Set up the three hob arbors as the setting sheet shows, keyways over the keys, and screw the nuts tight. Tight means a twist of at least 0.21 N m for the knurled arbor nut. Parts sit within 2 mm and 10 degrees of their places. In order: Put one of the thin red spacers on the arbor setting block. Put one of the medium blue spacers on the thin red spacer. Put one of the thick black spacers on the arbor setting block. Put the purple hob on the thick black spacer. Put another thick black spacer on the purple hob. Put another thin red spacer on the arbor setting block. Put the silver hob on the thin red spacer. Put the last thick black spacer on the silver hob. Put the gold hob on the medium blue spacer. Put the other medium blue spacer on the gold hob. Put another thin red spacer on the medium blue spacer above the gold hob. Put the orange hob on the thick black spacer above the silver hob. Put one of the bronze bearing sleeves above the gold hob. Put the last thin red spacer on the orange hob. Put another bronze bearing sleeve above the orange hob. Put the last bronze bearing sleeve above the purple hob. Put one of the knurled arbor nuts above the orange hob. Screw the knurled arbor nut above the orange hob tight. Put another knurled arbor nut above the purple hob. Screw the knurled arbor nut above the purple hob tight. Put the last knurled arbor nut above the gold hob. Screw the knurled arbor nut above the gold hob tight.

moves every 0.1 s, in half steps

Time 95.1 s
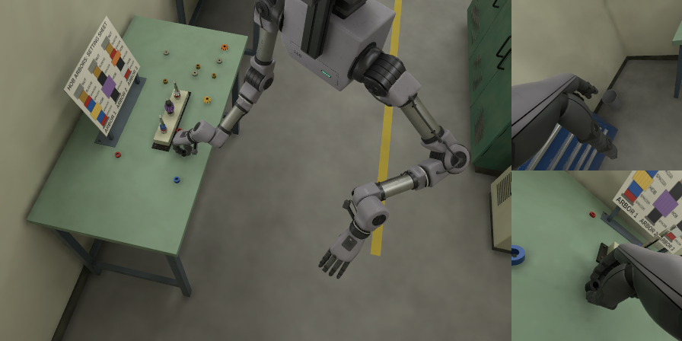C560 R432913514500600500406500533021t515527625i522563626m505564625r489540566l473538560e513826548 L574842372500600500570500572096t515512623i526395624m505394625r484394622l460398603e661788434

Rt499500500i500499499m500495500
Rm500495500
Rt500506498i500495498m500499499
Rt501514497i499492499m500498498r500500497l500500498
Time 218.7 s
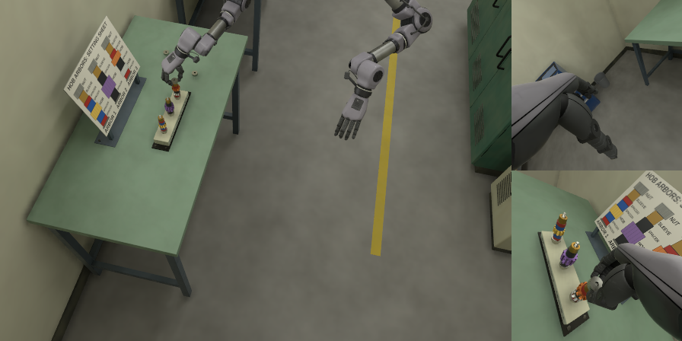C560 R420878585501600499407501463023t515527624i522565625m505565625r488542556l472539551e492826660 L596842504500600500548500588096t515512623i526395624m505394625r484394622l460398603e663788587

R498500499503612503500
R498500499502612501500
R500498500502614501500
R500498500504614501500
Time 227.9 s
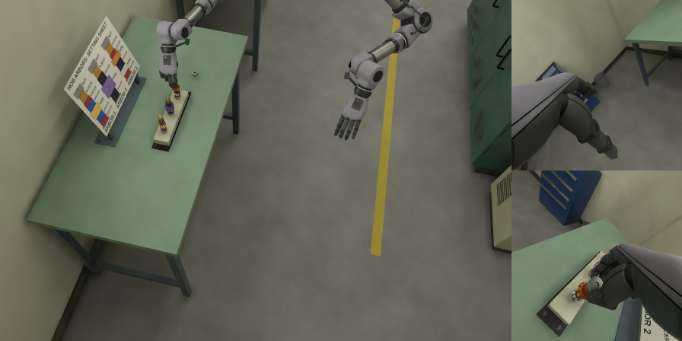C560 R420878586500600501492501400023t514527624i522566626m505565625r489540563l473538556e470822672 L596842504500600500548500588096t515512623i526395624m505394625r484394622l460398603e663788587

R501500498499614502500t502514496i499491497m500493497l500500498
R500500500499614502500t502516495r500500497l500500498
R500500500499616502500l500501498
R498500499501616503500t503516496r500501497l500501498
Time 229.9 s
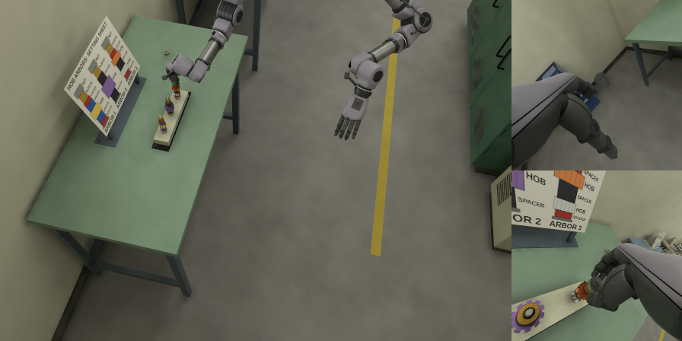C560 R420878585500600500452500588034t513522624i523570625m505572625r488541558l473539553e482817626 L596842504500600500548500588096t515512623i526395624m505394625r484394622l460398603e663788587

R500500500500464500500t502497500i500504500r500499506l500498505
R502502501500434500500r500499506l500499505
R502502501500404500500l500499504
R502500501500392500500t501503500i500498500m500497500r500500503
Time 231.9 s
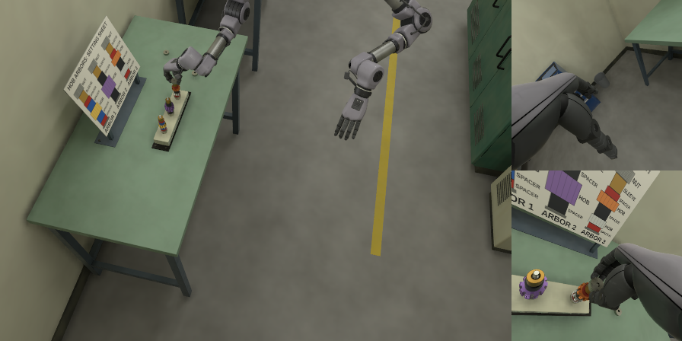C560 R419878585500600499419500559020t510528624i522563625m505565625r488541558l473538554e489822637 L596842504500600500548500588096t515512623i526395624m505394625r484394622l460398603e663788587

R503500503501542498500r500501498l500501498
R503500503502544501500t512533486r500501498l500501498
R503500503502544501500
R503500503501542498500
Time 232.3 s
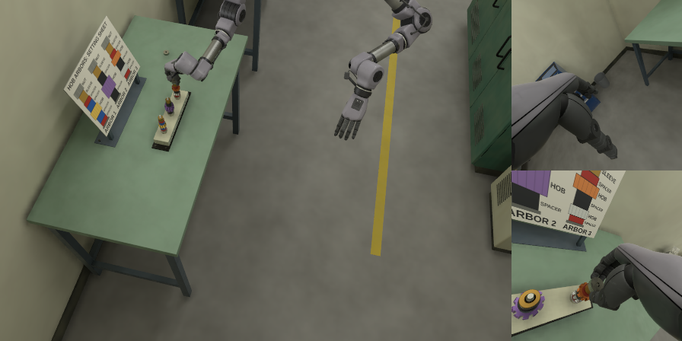C560 R419878585499600500440499580020t510528624i522563625m505565625r488542556l473539552e485819630 L596842504500600500548500588096t515512623i526395624m505394625r484394622l460398603e663788587

R503500503501534498500t513533487r500501499l500501499
R503500503501524498500
R503500503501514498500t514534486
R504500501
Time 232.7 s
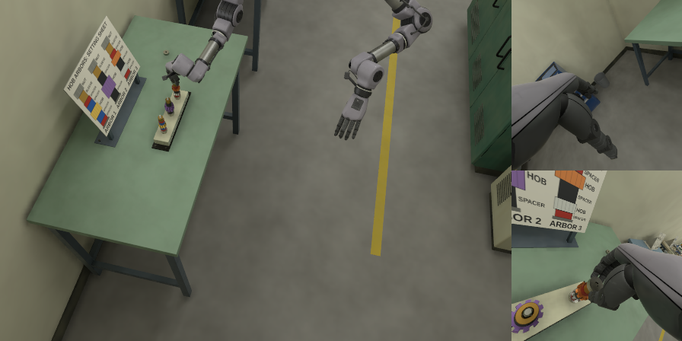C560 R420878586500600500452500588020t512528624i522564625m505562625r488543555l472540551e482817626 L596842504500600500548500588096t515512623i526395624m505394625r484394622l460398603e663788587

hold
Rt512534486i498482494m500486494
Rt508521494i499489497m500491497
Rt501504499i500498499m500498499
Rt500499500i500501500m500500499
Rm500500499
Rt501499500i500501500m500501500
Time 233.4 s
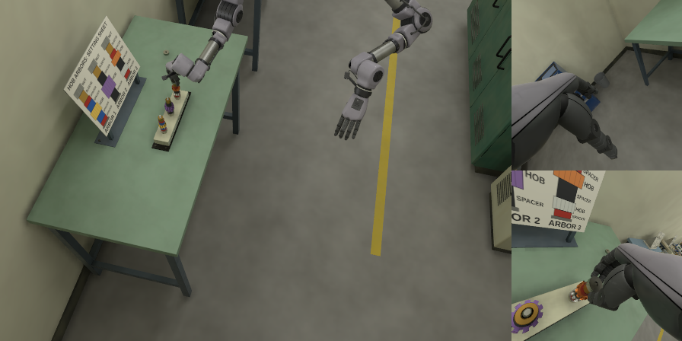C560 R420878586500600500453500588024t512526624i522567625m505564625r488543555l472540551e482817626 L596842504500600500548500588096t515512623i526395624m505394625r484394622l460398603e663788587

Ri500501500
Rt501497500i500504500m500503500
Rt502493500i501508500m500508500r500498504l500499503
R498500499500492500500t502494500m500509500r500499505l500499504
R500500500500472500500t502497500i500503500r500499505l500499504
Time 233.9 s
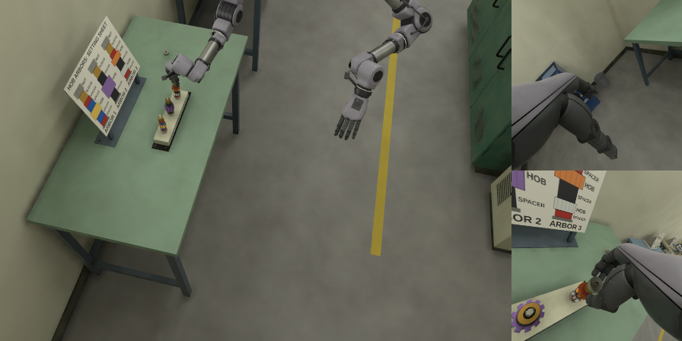C560 R420878585500600500451500587037t514520624i523574625m505572625r488541558l473539553e482817626 L596842504500600500548500588096t515512623i526395624m505394625r484394622l460398603e663788587

R502502501500446500500m500502500r500499506l500499505
R502502501500420500500t501501500m500499500r500499505l500499504
R502500501499412502500t501504500i500498500m500497500r500499505l500499504
R502500501499422502500t500505500i500495500m500495500
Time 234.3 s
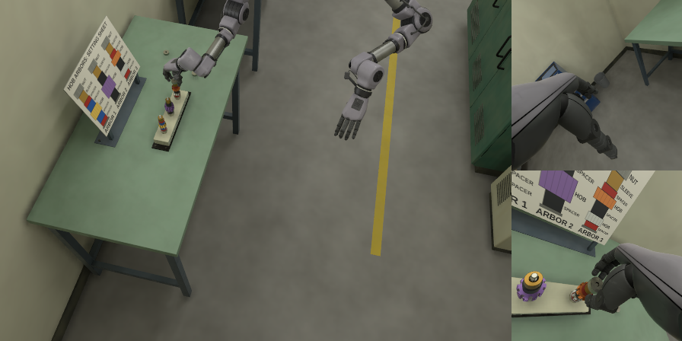C560 R420878585500600500416500554037t515521624i523573625m505573625r489541565l473538558e490822637 L596842504500600500548500588096t515512623i526395624m505394625r484394622l460398603e663788587

R500500500499444502500
R498500499498470499500t500504500i500495500m500495500
Rt500504500i500495500m500495500
Ri500495500
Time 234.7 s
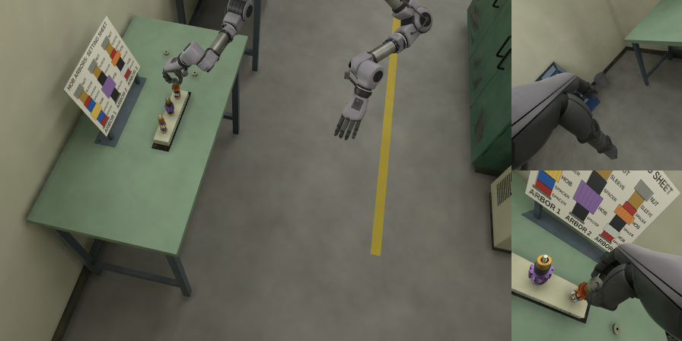C560 R420878585500600500405500530026t515526624i522567625m505567625r489540566l473538559e492824643 L596842504500600500548500588096t515512623i526395624m505394625r484394622l460398603e663788587

Rt500499500i500495500m500495500
Rt501504499i500498499m500498499
R500500500500504500500t502518495i499493497m500493497r500500498l500500498
R502500501500512500500t503530489i499487495m500488494r500500497
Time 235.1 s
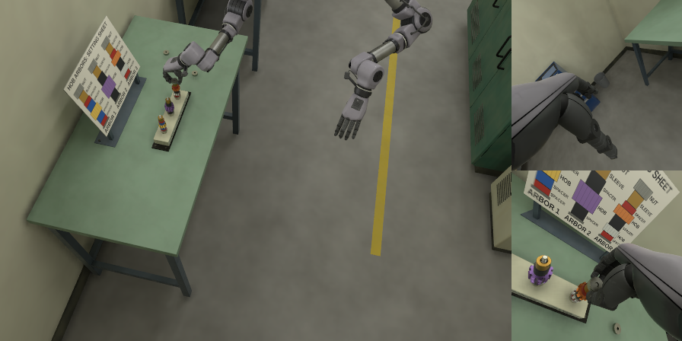C560 R420878585500600500405500532023t515527624i522565625m505565625r489540565l473538558e492824643 L596842504500600500548500588096t515512623i526395624m505394625r484394622l460398603e663788587

R500500500500522500500t504534487i499484495m500486494l500500497
R500498500500532500500m500485493r500500497
R499498502502540501500r500500497l500500498
R499500502502542501500l500500498
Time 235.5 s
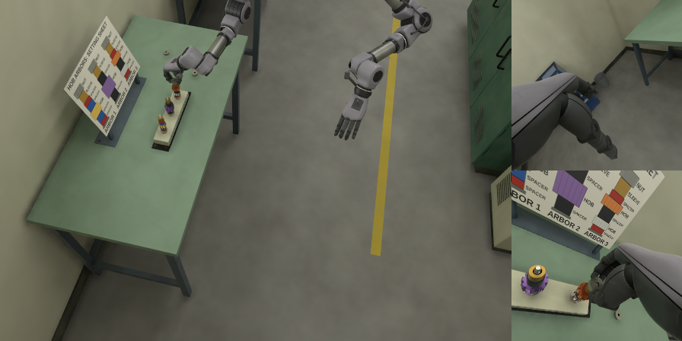C560 R420878585500600500416500553021t510528624i522564625m505565625r489540561l473538556e490823638 L596842504500600500548500588096t515512623i526395624m505394625r484394622l460398603e663788587

R501500503500544500500t509532487r500500497l500500498
R501500503500542500500
R503500505501542498500t509532487m500483493r500501497l500501498
R501500503501542498500
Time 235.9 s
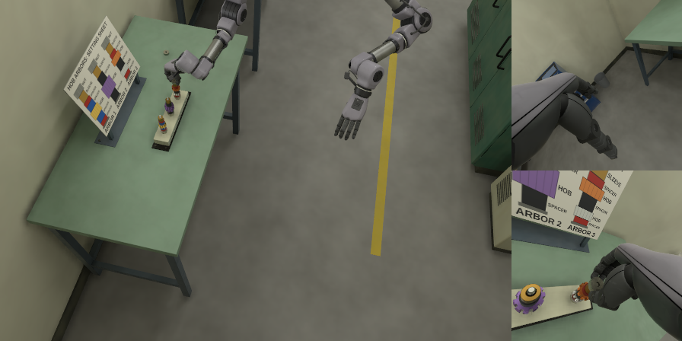C560 R419878585500600499435500576021t511529624i522564625m505565625r488541558l473538553e486820631 L596842504500600500548500588096t515512623i526395624m505394625r484394622l460398603e663788587

R501500503501540498500
R503500503503534499500t511532487r500501498l500501498
R503500503503524499500
R505500504501512498500t514532487r500501499
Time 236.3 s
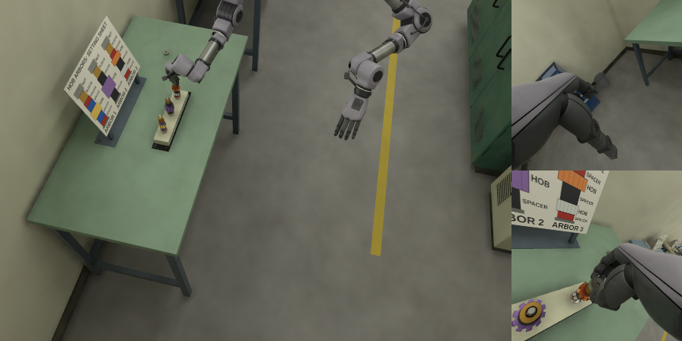C560 R419878585499600500451500587021t509529623i522563625m505566625r488542556l472539551e482817626 L596842504500600500548500588096t515512623i526395624m505394625r484394622l460398603e663788587

hold
hold
hold
Rt512532487i498483494m500487494l500501500
Rt510528489i499485495m500489495
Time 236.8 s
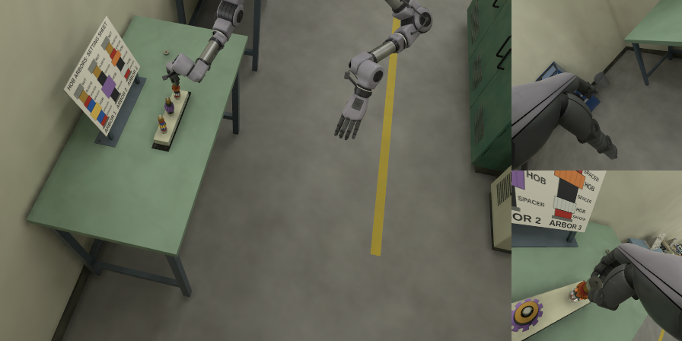C560 R420878586500600500452500588020t513528624i522565625m505563624r488542556l472540551e482817626 L596842504500600500548500588096t515512623i526395624m505394625r484394622l460398603e663788587

Rt504512497i499494498m500495498
Rt499500500i500501500m500500501l500499500
Rt500499500m500501500
R496498499i500501500
R498490499t501500500m500501499
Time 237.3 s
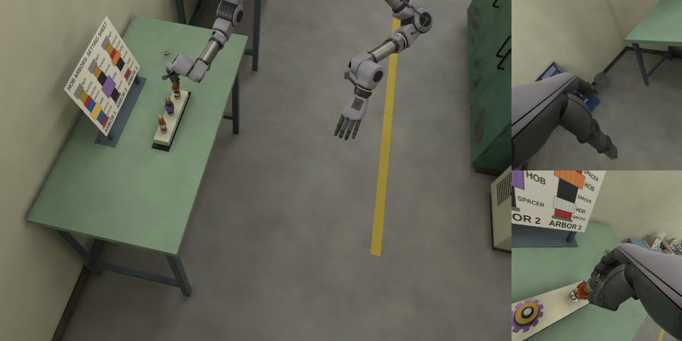C560 R420878586500600500452500588025t512526624i522567625m505565625r488542556l472539551e482817626 L596842504500600500548500588096t515512623i526395624m505394625r484394622l460398603e663788587

R498478499t501499500i500502500m500502500
R498458499t501495500i501505500m500506500r500499502l500500502
R499442504t502491500i501509500m500510500r500499505l500499505
R494452525t502492500r500499505l500499505
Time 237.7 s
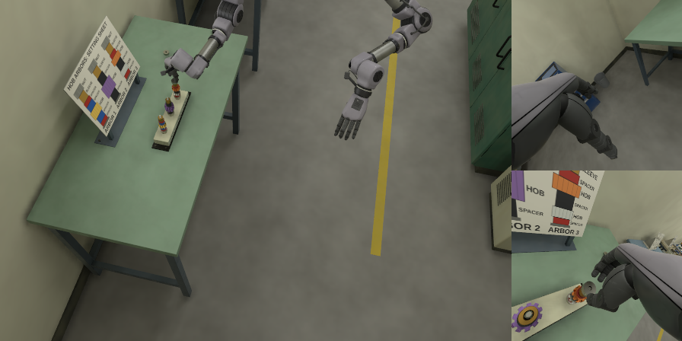C560 R420870586500600500452500588034t513522624i523572625m505571625r488542558l473539553e482817627 L596842504500600500548500588096t515512623i526395624m505394625r484394622l460398603e663788587

R485476552500498500500r500499506l500499505
R477492583500496500500t501499500i500501500r500499505l500499504
R471498602502494501500r500499504
R468500612502492501500
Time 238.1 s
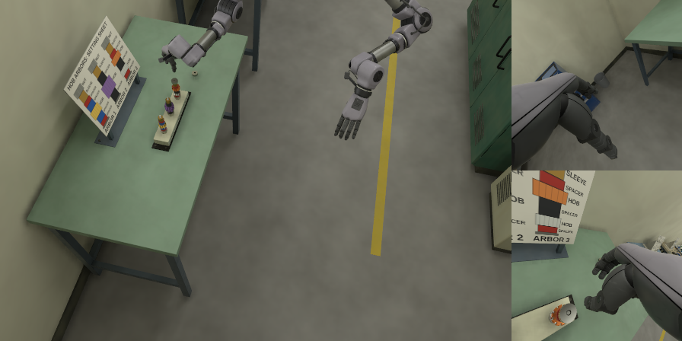C560 R416866601500600500450500587044t515517624i523576625m505576625r489540565l473537559e481822641 L596842504500600500548500588096t515512623i526395624m505394625r484394622l460398603e663788587

R467502615500492500500r500500501
R467510615500492500500
R468522612500494500500
R468548614500494500500
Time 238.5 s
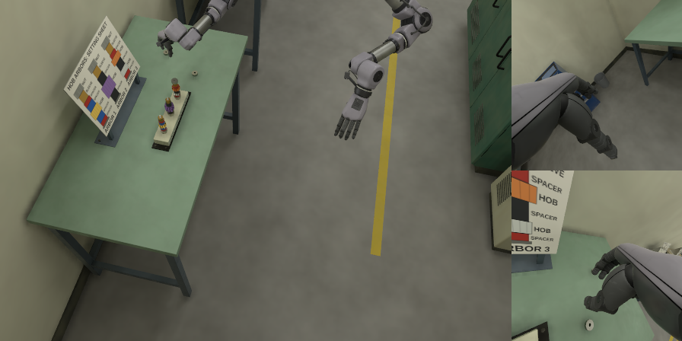C560 R409869625500600499445500584044t515517624i523576625m505576625r489540566l473537559e476824666 L596842504500600500548500588096t515512623i526395624m505394625r484394622l460398603e663788587

R468576614502492501500
R467600615502492501500
R468606612500494500500
R469604610500494500500
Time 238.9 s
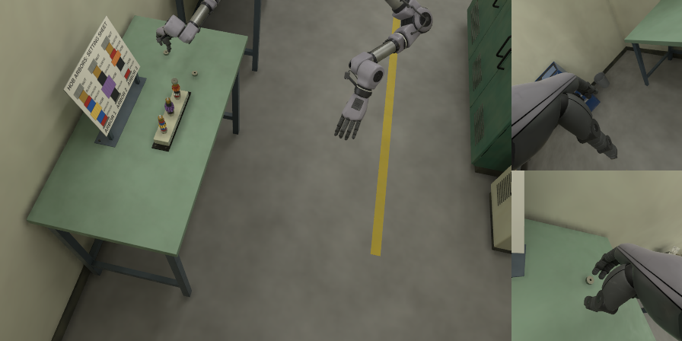C560 R402887648500600500441500581044t515517624i523576625m505576625r489540566l473537559e472820686 L596842504500600500548500588096t515512623i526395624m505394625r484394622l460398603e663788587

R471598604500494500500
R480572575
R488544544499496502500
R494520517
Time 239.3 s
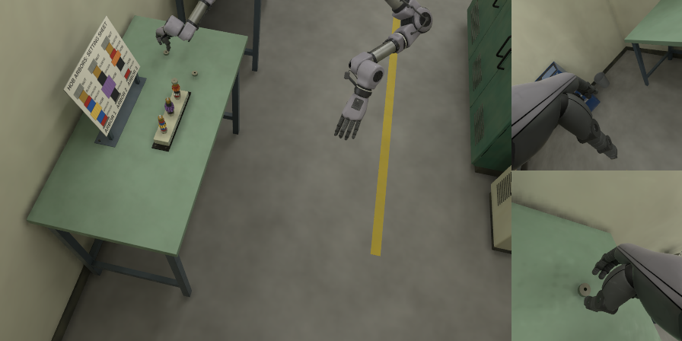C560 R397902665500600500438500579043t515517624i523576625m505576625r489540566l473537559e471818691 L596842504500600500548500588096t515512623i526395624m505394625r484394622l460398603e663788587

hold
hold
hold
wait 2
R500508500
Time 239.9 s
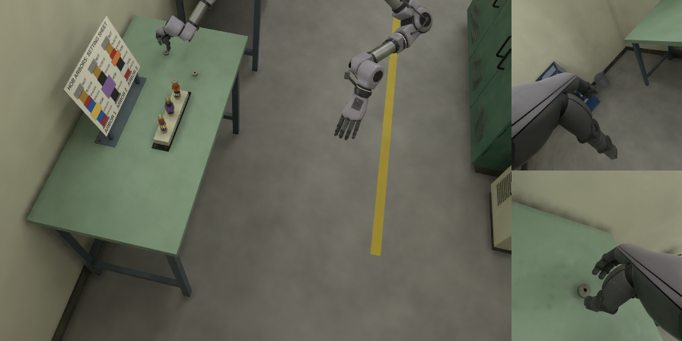C560 R397903666500600500438500578043t515517624i523576625m505576625r489540566l473537559e471818691 L596842504500600500548500588096t515512623i526395624m505394625r484394622l460398603e663788587

R500520500500498500500t500502500i500498500m500499500
R500538500500496500500t500505500i500495500m500496500
R498550499500494500500
R500544500500494500500t500504500i500495500m500496500
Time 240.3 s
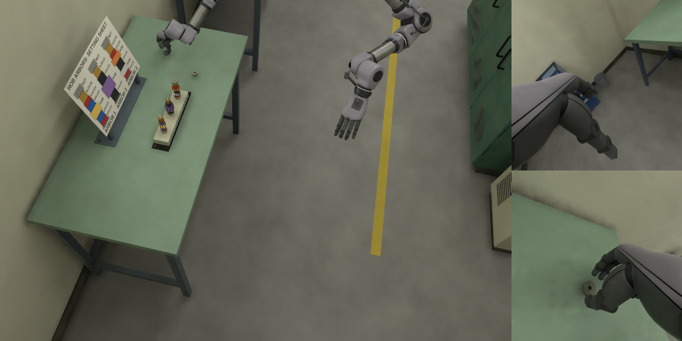C560 R397910666500600500436500577036t515521624i523572625m505573625r489540566l473537559e471820686 L596842504500600500548500588096t515512623i526395624m505394625r484394622l460398603e663788587

R500528500t500504500i500495500m500496500
R498512499i500495500m500496500
R498504499t500504500i500495500m500496500
R500502500t500504500i500495500m500496500
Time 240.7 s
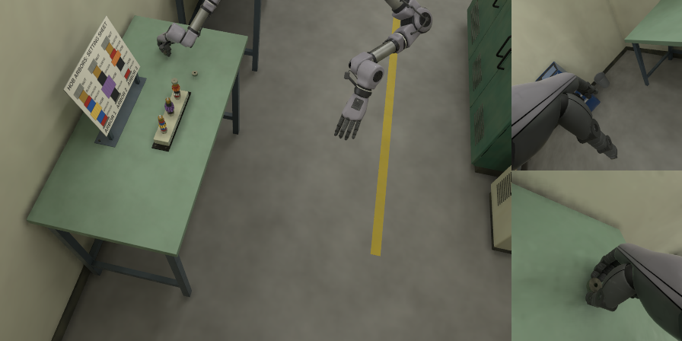C560 R397914665500600500435500576028t515525624i522567625m505569625r489540566l473537559e471820683 L596842504500600500548500588096t515512623i526395624m505394625r484394622l460398603e663788587

Rt500504500i500495500m500496500
Rt500499500i500500499m500496500
Rm500496501
Rt501507499i500495499m500499500
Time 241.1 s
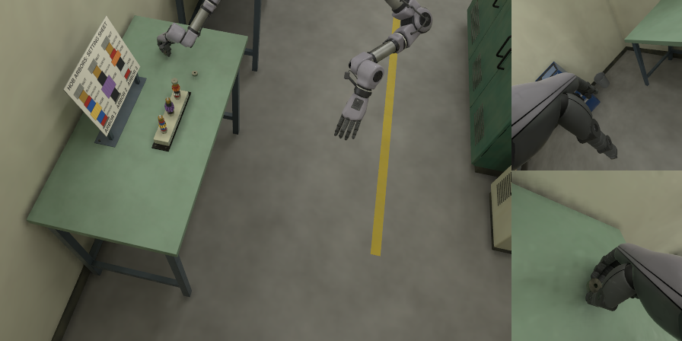C560 R397914666500600500435500576026t515524625i522566625m505565626r489540566l473537559e471820683 L596842504500600500548500588096t515512623i526395624m505394625r484394622l460398603e663788587

Rt501515497i499492499m500497498r500500497l500500498
R500498500t501511498i500494500m500499499
R500490500t501511497m500497498r500500497l500500497
R500476500500498500500t501511497i499493498m500496498r500500497
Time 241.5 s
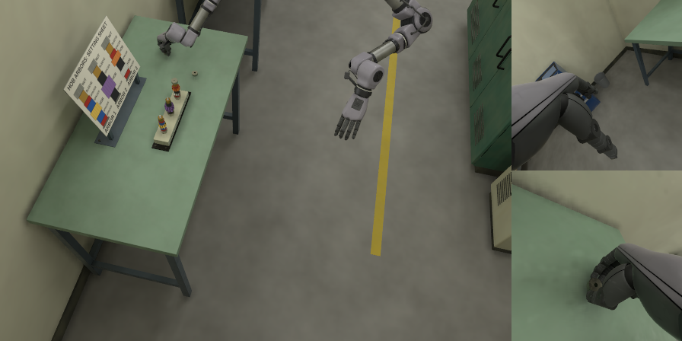C560 R397912665500600500435500576023t515527624i522565626m505566625r489540562l473537556e472820685 L596842504500600500548500588096t515512623i526395624m505394625r484394622l460398603e663788587

R497444495500492500500t501512497i499492497m500495498l500500498
R492414485500482500500t501511497i499491497r500500497l500500498
R486396464500456500500t501512497r500501497l500500498
R482388439500430500500t502514496m500494498l500501498
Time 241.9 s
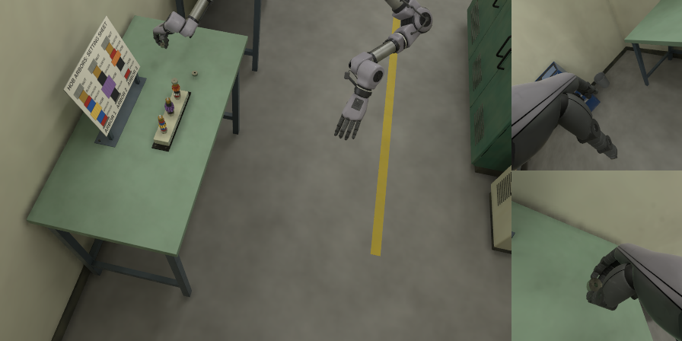C560 R395895660499600500420499560022t515527624i522564625m505565625r488541559l473537554e471816696 L596842504500600500548500588096t515512623i526395624m505394625r484394622l460398603e663788587

R485386424500414500500t502516496i499490498r500501497l500501498
R486384413500406500500t502517495i499490497m500493497l500501498
R494390414501404498500r500501498l500501498
R501398412499402497500
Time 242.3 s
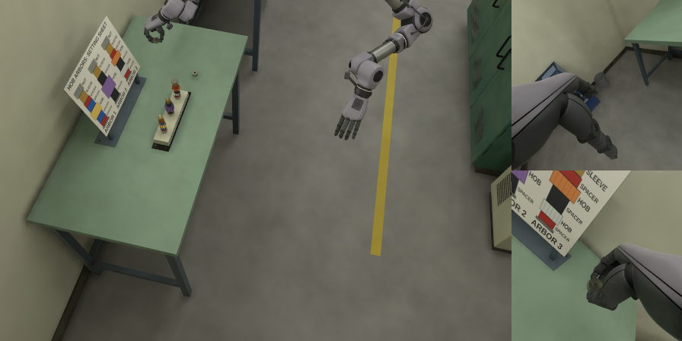C560 R393872643500600501400500497022t515527624i522564626m505565625r488542556l473539552e463805710 L596842504500600500548500588096t515512623i526395624m505394625r484394622l460398603e663788587

R511428415498404499500
R517456415498404499500
R524480419498404499500m500494498r500501500l500501499
R526492424498404499500
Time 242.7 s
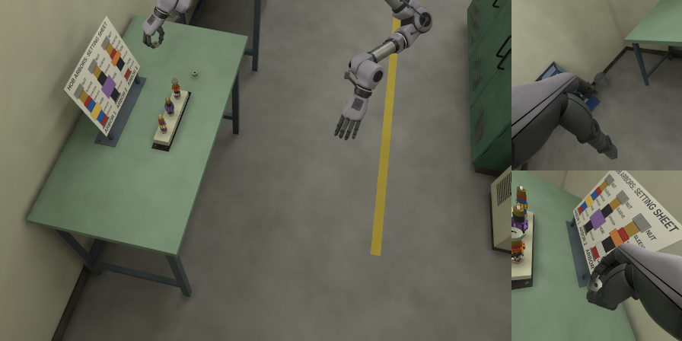C560 R397864626500600501425500434022t515528624i522564626m505565625r488543556l472539551e453796713 L596842504500600500548500588096t515512623i526395624m505394625r484394622l460398603e663788587

R530496432498404499500
R535498438498404499500
R535498444498402499500
R537498451498402499500
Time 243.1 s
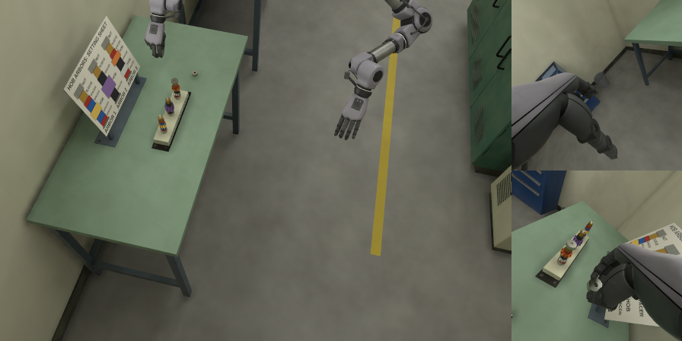C560 R405864614499600501484501401022t515528624i522564626m505565625r488543556l472540550e447796708 L596842504500600500548500588096t515512623i526395624m505394625r484394622l460398603e663788587

R536498459501404498500
R538498466501404498500
R534496471499404497500
R532496479499402497500
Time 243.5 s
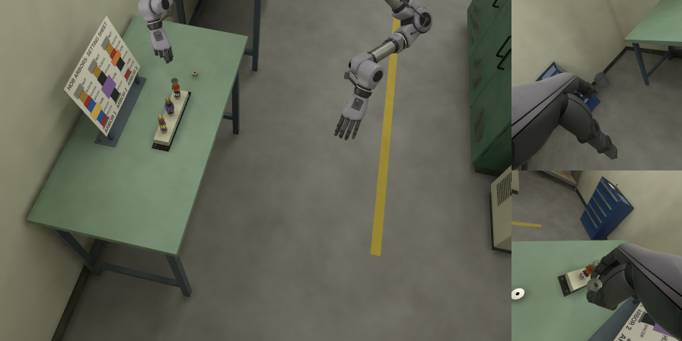C560 R412864608499600500550501414022t515528624i522564626m505565625r488543556l472540550e443800695 L596842504500600500548500588096t515512623i526395624m505394625r484394622l460398603e663788587

R526498483499402497500
R521500488501404498500
R515498492501406498500
R508498496503416499500
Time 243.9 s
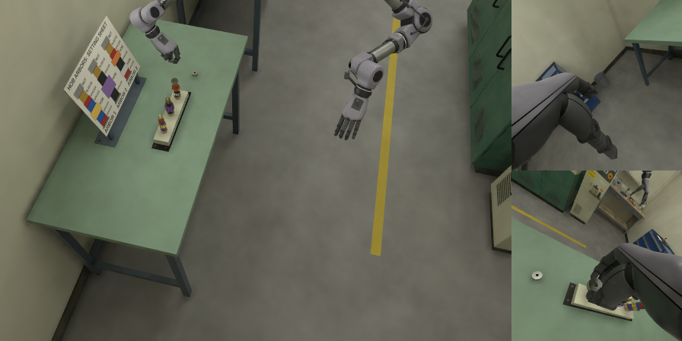C560 R416864606500600499593500464022t515528624i522564626m505565625r488543556l472540550e445808674 L596842504500600500548500588096t515512623i526395624m505394625r484394622l460398603e663788587

R503498497503440499500
R501498496503464499500t502516496i499489497
R500500500502484501500
Rt502513497i499490497m500495499
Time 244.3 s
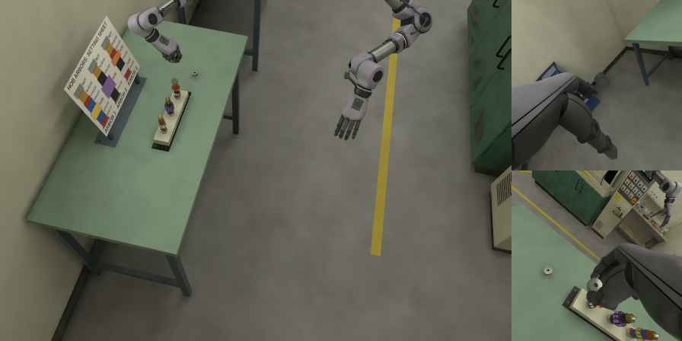C560 R417864606500600500599500486022t515527624i522564626m505565625r488543556l472540550e446810664 L596842504500600500548500588096t515512623i526395624m505394625r484394622l460398603e663788587

Rt501511497i499491497m500496499
hold
hold
Ri499492498
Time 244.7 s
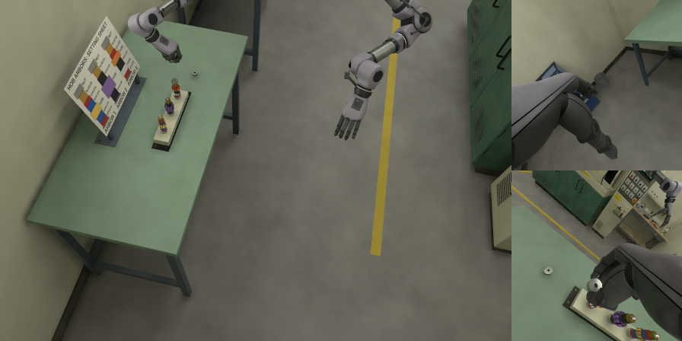C560 R417864606500600500599500486022t514527624i522564625m505565625r488543556l472540550e446810663 L596842504500600500548500588096t515512623i526395624m505394625r484394622l460398603e663788587

B502498505
B508494518
B517489537
B524485552
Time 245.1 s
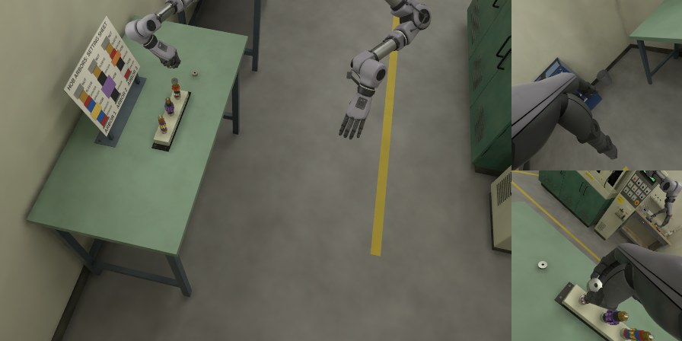C560 R415864594500600500600500493022t514527624i522564626m505565625r488543556l472540550e442810656 L601842505500600500542500591096t515512623i526395624m505394625r484394622l460398603e662788591

Rt502513497i499491497 B528482561
Rt502512497i499492497 B528481562
B525484555
B519488542
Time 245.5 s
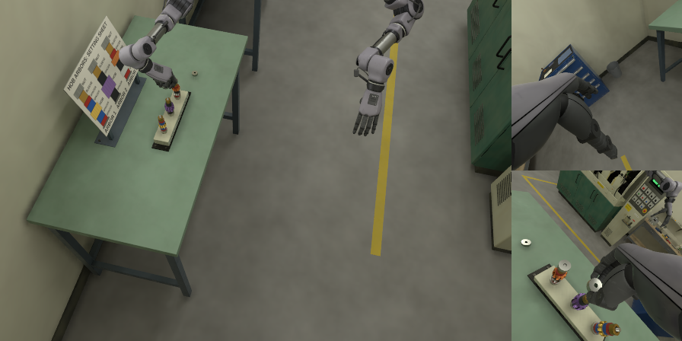C560 R414864565500600500599500510022t515527624i522564625m505565625r488543556l472540550e430810630 L613842509500600500526500597096t515512623i526395624m505394625r484394622l460398603e659788604

Rm500497499 B510493522
hold
hold
hold
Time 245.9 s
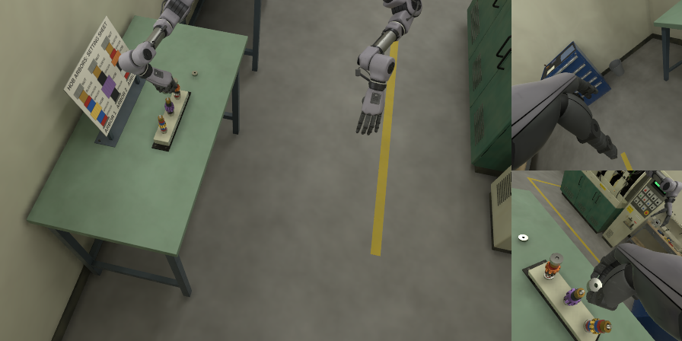C560 R414864561500600500599500512022t515527624i522564625m505565625r488543556l472540550e428810624 L614842510500600500524500597096t515512623i526395624m505394625r484394622l460398603e657788607

hold
hold
R500512500
R502520501
R502516501
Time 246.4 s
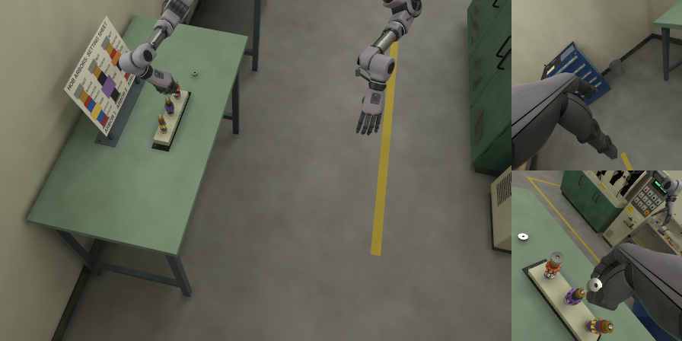C560 R414866561500600500599500512022t515527624i522564625m505565625r488543556l472540550e429811624 L614842510500600500524500597096t515512623i526395624m505394625r484394622l460398603e657788607

hold
R500500500
hold
hold
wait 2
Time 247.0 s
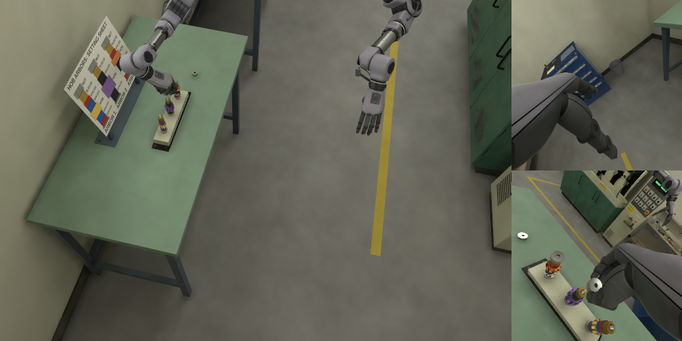C560 R415867561500600500599500512022t515527624i522564625m505565625r488543556l472540550e429811624 L614842510500600500524500597096t515512623i526395624m505394625r484394622l460398603e657788607

R500508500
R499518502
R499522502
R499520502
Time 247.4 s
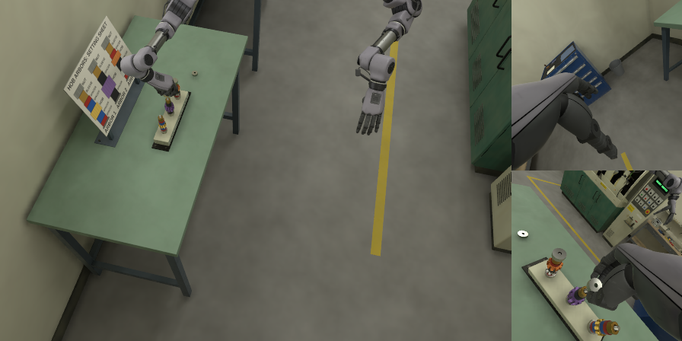C560 R414870562500600500599500512023t515527624i522564625m505565625r488543556l472540550e430811623 L614842510500600500524500597096t515512623i526395624m505394625r484394622l460398603e657788607

R500520500
R500520500
R500514500
R500510500
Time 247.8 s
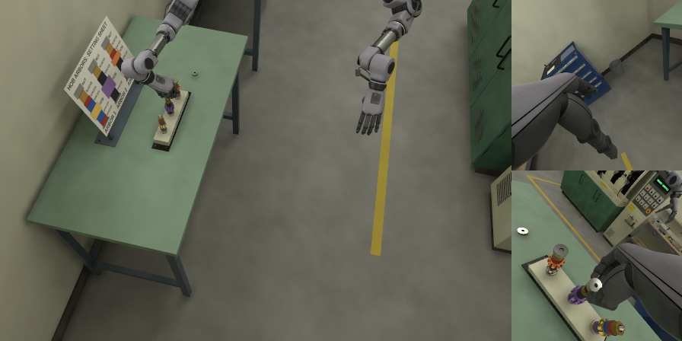C560 R414874562500600500599500512022t515527624i522564625m505565625r488543556l472540550e431812622 L614842510500600500524500597096t515512623i526395624m505394625r484394622l460398603e657788607

R500508500
R500508500
hold
hold
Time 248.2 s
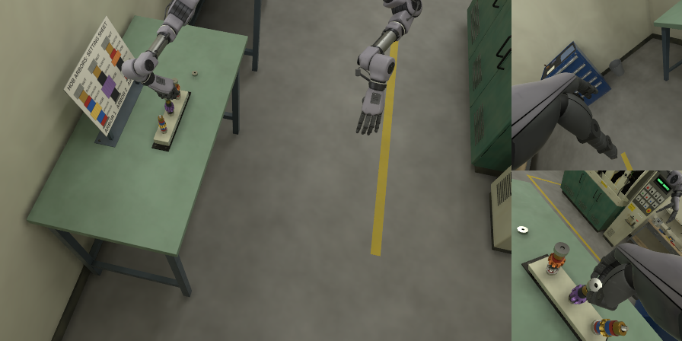C560 R414875562500600500599500512022t515527624i522564625m505565625r488543556l472540550e432812621 L614842510500600500524500597096t515512623i526395624m505394625r484394622l460398603e657788607

hold
R500502500
R500504500500504500500
R500504500500524500500
R500504500500550500500
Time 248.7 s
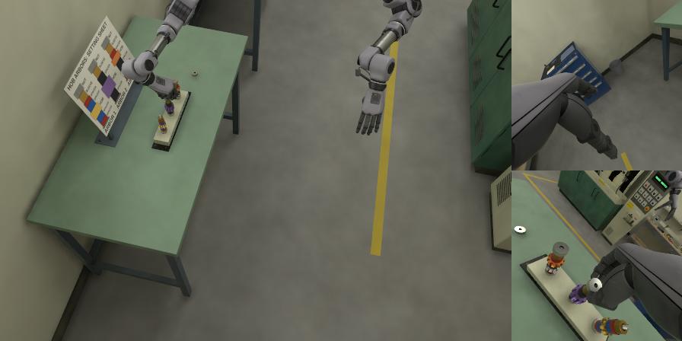C560 R414876562500600500600500506023t515527624i522564625m505565625r488543556l472540550e431812623 L614842510500600500524500597096t515512623i526395624m505394625r484394622l460398603e657788607

R500504500500578500500
R500504500498600499500t502513497i499491497m500496498
R500502500497610501500t502514497i499489497m500495498
R500502500497612501500t502516496m500494498
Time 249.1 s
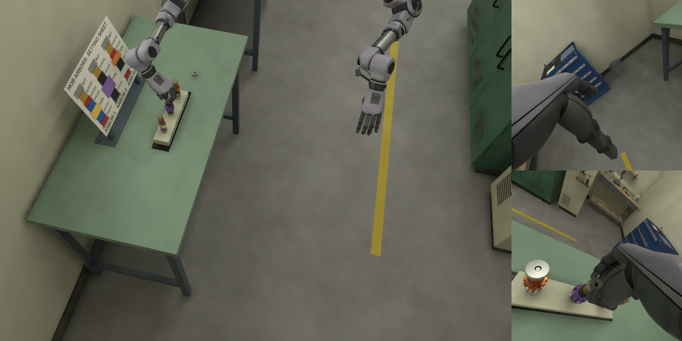C560 R415876562499600501582501443022t515527624i522564625m505565625r488543556l472540550e427810643 L614842510500600500524500597096t515512623i526395624m505394625r484394622l460398603e657788607

R500502500498612499500
R498502499498614499500
R498504499497612501500
R501504498497612503500
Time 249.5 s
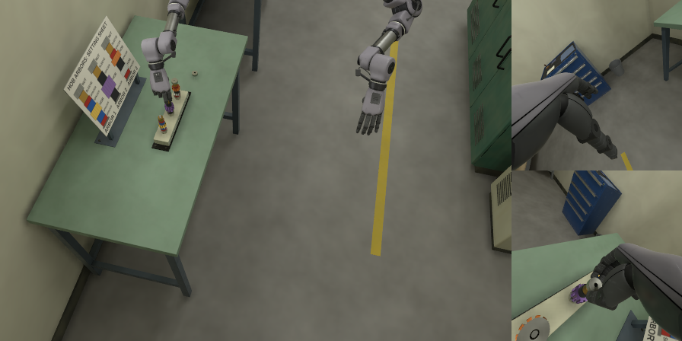C560 R415876561501600501517501401022t515527624i522564625m505564625r488543556l472540550e434812659 L614842510500600500524500597096t515512623i526395624m505394625r484394622l460398603e657788607

R498502499497612503500
R498502499499614502500
R498502499499614502500
R498504499501614503500
